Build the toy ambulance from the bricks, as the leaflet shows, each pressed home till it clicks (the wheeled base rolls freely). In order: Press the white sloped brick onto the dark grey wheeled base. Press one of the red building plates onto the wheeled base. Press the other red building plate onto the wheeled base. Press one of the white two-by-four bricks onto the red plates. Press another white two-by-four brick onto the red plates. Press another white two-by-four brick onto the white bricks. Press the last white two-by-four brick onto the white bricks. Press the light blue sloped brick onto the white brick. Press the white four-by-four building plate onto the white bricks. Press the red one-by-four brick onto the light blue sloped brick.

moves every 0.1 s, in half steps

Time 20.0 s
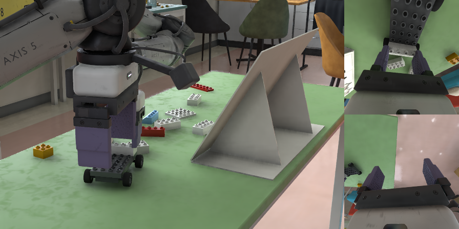C518 R478564402500600497479497402094e409547374 L472601518500600502402499519057e498557596

L500534504
hold
hold
L500526504
L500518504
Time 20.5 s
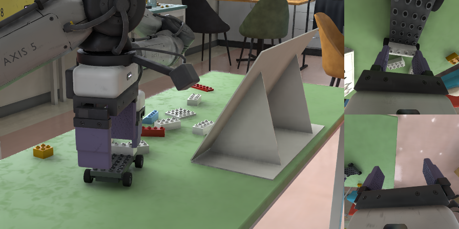C518 R478564402499600497479497402094e409547374 L472601518500600502402499519057e498557596

L501512503
L501510503
L502508501
hold
hold
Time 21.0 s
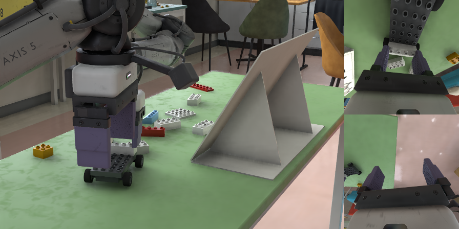C518 R478564402499600497479497402094e409547374 L472601519500600503402499519057e498557596

hold
L502508501500500500514
L502508501500500500508
hold
hold
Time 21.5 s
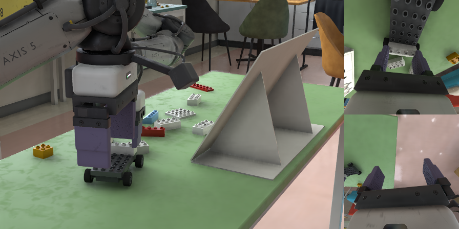C518 R478564402499600497479497402094e409547374 L472601519500600502402499519058e498557596

hold
hold
L497504501
L497498501
L501488507501500498500
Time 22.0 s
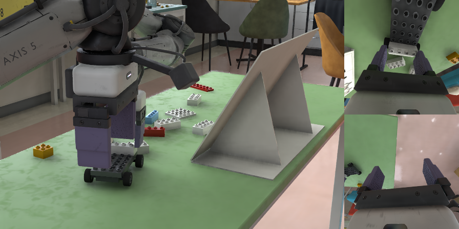C518 R478564402499600497479497402094e409547374 L472601519499600503402499519065e498557596

L508476517
L523474537501502498479
L538482557500506500500
L550494573500508500500
L556504585500508500500e479448596
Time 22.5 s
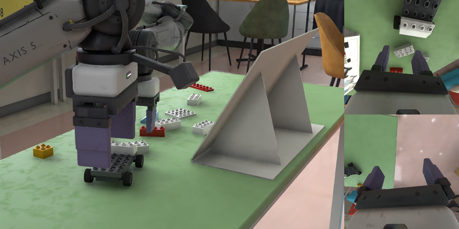C518 R478564402500600497479497402094e409547374 L481597532500600503403500523051e497549609

L557508592500508500500
L558506596500510500500
L558508596500510500500
L561510593500508500500
L564512592500508500500
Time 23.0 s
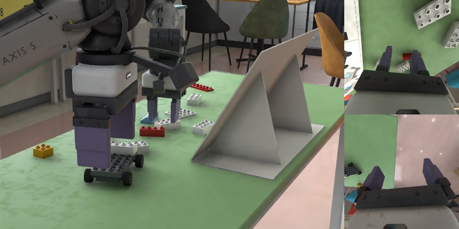C518 R478564402500600498479497402094e409547374 L497599557500600502405499531044e487536634

L564512592501508498500
L562510596501508498500
L565506599500510500500
L566504598502510501500
L565506593500508500500
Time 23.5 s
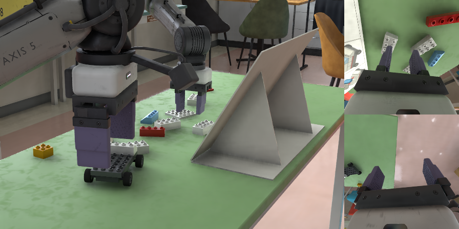C518 R478564402500600497479497402094e409547374 L512601579500600503408499538044e475528647

L563506590501508498500
L562506587501510498500
L559506588500510500500e491482509
L561508589500508500500
L562508592501508498500
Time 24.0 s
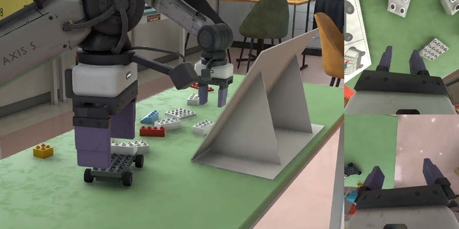C518 R478564402500600497479497402094e409547374 L530603605501600502411499546044e471523651

L561506593501510498500
L563504594500510500500
L564502592500508500500
L564504592502508501500
L564504592503510499500
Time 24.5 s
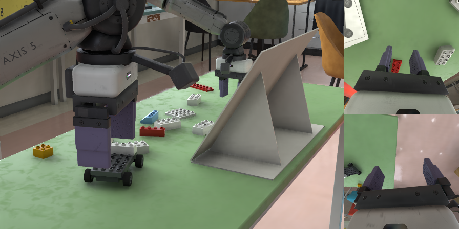C518 R478564402500600497479497402094e409547374 L546604630500600503415499553044e473524650

L562508592501510498500
L556512591501508498500
L547514580500506500500
L540514562502506501500
L528516539
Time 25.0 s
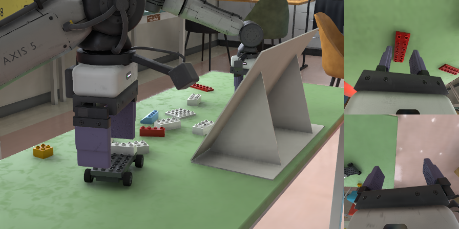C518 R478564402499600497479497402094e409547374 L559606650501600502419499559044e482530641

L517520516501502498500
L506518505
L503512499
hold
hold
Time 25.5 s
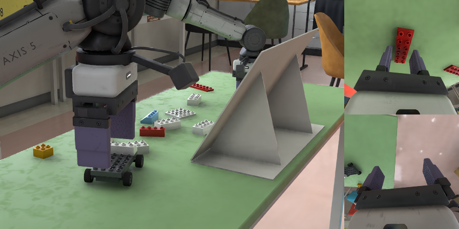C518 R478564402499600497479497402094e409547374 L560610651502600502419500559044e485533637

hold
hold
L498506499500496500500e503494499
L497510497500492500500
L500510496
L499510497
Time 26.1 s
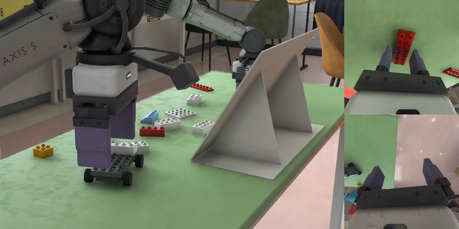C518 R478564402499600497479497402094e409547374 L560611651502600503417500556044e486533636

L500508500
L500506500
hold
hold
L500500500500500500471
hold
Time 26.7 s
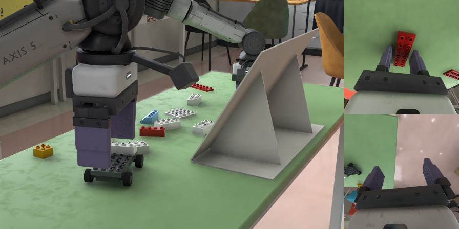C518 R478564402499600497479497402094e409547374 L560612651501600502417500556044e486533636

hold
hold
hold
hold
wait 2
L500498500
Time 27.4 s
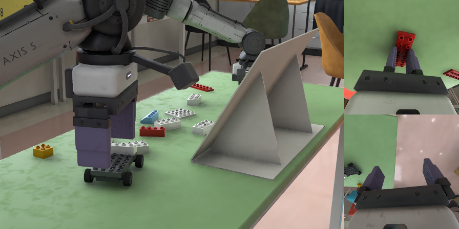C518 R478564402499600497479497402094e409547374 L560612651501600502417500556025e486533636

L500494500
L500486500
L500476500
L498470499
L500468500
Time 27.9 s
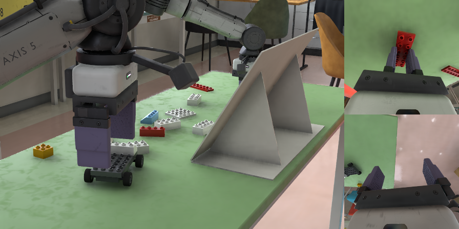C518 R478564402500600497479497402094e409547374 L560608651501600503417500556025e485531638

L502470501
L502478501
L500486500
hold
hold
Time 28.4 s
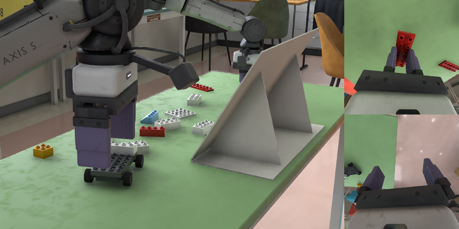C518 R478564402499600497479497402094e409547374 L560603651501600503417500556025e484528640

hold
L494500489500498500500
L485498476
L471498456500498500500
L461496441500496500500
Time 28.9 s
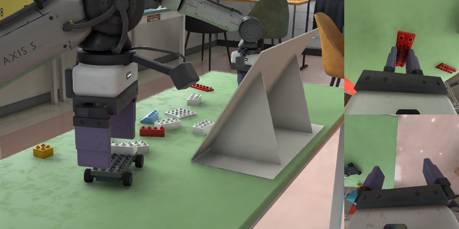C518 R478564402500600497479497402094e409547374 L557602646502600503417500555025e480527643

L449496418499494502500
L442496406499492502500
L437496401499492502500e472482523
L435494405499492502500e479486517
L433494406499492502500e483488514
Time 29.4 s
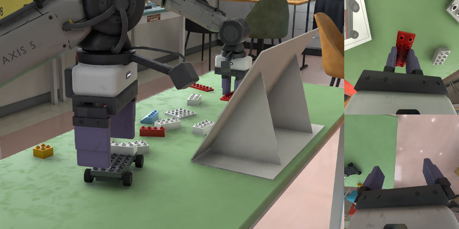C518 R478564402499600497479497402094e409546374 L544601625501600503414499550025e472523650

L433496406500492500500
L434494402498494499500
L438494400499494502500
L442496399499492502500
L446496401499492502500
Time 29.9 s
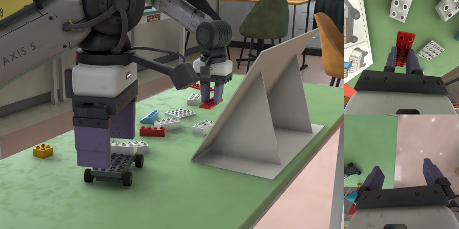C518 R478564402499600497479497402094e409547374 L526600598501600503410500544025e472523651

L441494403500492500500
L438490404500494500500
L436488403500494500500e532516473
L438488400499492502500e541520463
L437490401499492502500e544524456
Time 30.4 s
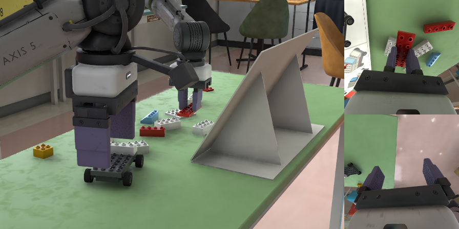C518 R478564402499600497479497402094e409547374 L510597572501600503407500538025e479528644

L437492406499492502500e544530452
L436492409500494500500e545532444
L435492407500494500500e549536436
L436488403500492500500
L438486400500492500500
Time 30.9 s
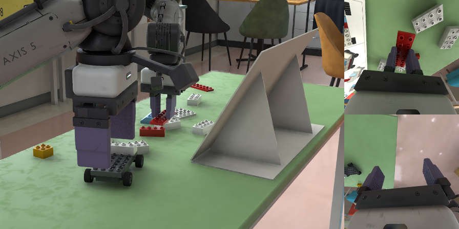C518 R478564402499600497479497402094e409547374 L494595550501600503405500532025e492537628

L443488398499492502500
L445492398499494502500
L444494400500494500500
L441494403498492499500
L439498407498492499500
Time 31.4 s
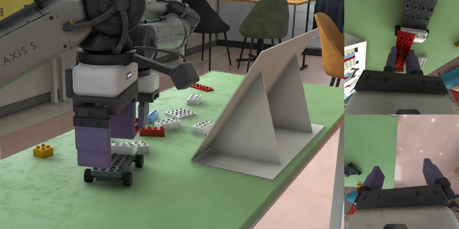C518 R478564402499600497479497402094e409547374 L478592521500600503403500525025e502548599

L441502412500494500500e510532386
L450508427500496500500
L462512443499496502500
L475516467
L487518485500498500500
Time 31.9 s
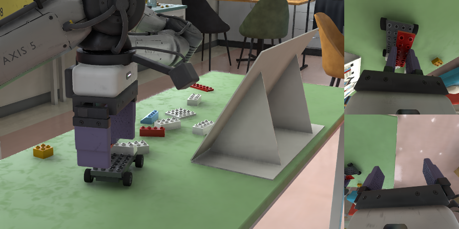C518 R478564402499600497479497402094e409547374 L466595504500600503402499521025e502556577

L495516496
L498510499
L500504500
hold
hold
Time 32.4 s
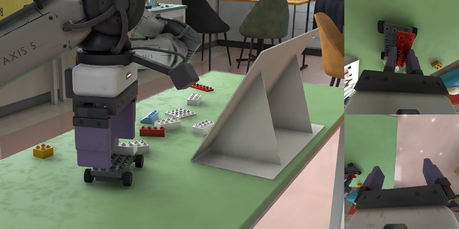C518 R478564402499600497479497402094e409547374 L465597503500600503402499520025e501557576

L500508500
L501518498
L501522498
L500520500
L499514502
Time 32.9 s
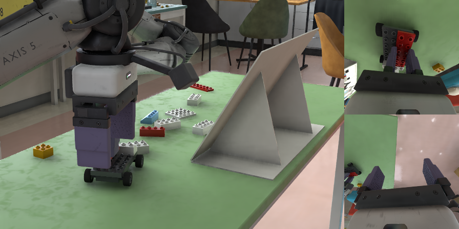C518 R478564402499600497479497402094e409547374 L466601503500600503402499520025e500559577

L501510503
L502508505
L501508507
L501508507
L499508506
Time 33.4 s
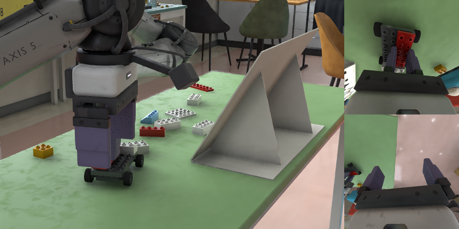C518 R478564402499600497479497402094e409547374 L466603504500600503402499520025e499559578

L500508504
L501510503500498500500
L498510504
L497510503
L495512502
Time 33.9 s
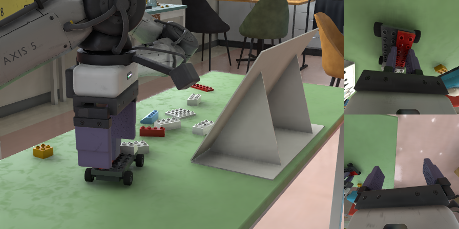C518 R478564402500600497479497402094e409547374 L466603505500600503402500520025e499559579

L493512501
L493518501
L497524503
L497530503
L497536503
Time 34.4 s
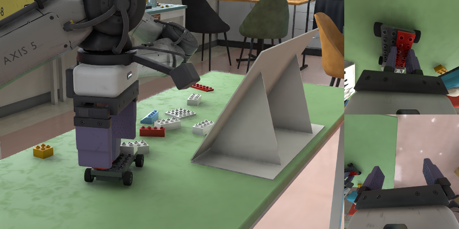C518 R478564402500600497479497402094e409547374 L466603504500600502402499520025e499560579

L497542503500500500500
L498544505497500501500
L499544508496500500500
L499544508493500501500
R497500501 L496500500500500500500
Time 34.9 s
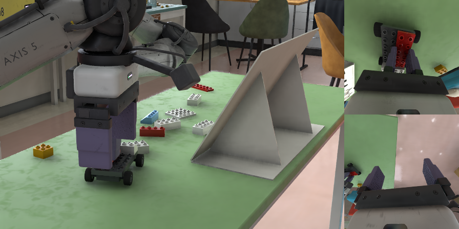C518 R478564402500600497479497402094e409547374 L466603505499600502402499520025e499560580

hold
hold
hold
hold
hold
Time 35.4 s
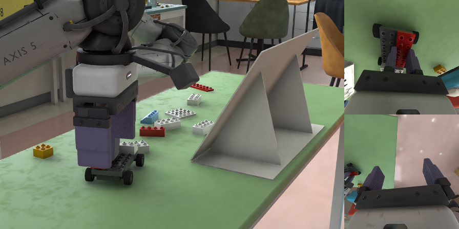C518 R478564402500600497479497402094e409547374 L465603505500600502402499520025e499560579

hold
hold
hold
L502504501
hold
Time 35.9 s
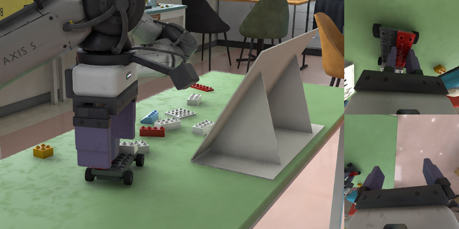C518 R478564402499600497479497402094e409547374 L465603505500600502402499520025e499560579

L501502498
L501496498
L501490498
L502488501
hold
